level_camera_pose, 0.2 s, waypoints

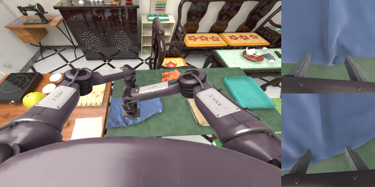R -58 695 225, 0 100 0, 100 0 0, 72. L -74 709 428, 0 100 0, -100 0 0, 72. Base. Head 2 58. Camera 1517, 0 85 53, 100 0 0
R485674306500600500600500500072 L481677357500600500400500500072 B500500500 E500500

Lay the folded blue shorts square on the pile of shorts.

R486674306500600500600500500072
